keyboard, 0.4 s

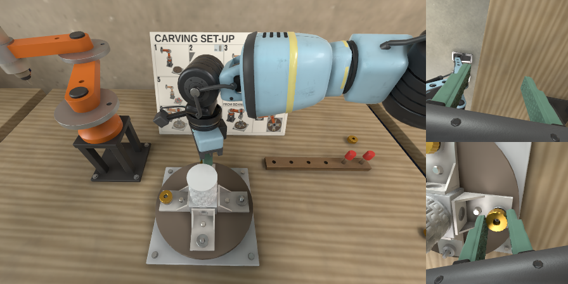R -18 383 256, -1 99 -14, -27 13 95, 26. L -480 261 51, -1 100 1, 2 -1 100, 68. Base. Head 0 50. Camera 468, 0 77 64, 100 0 0

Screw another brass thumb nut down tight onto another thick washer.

R> e1 x26
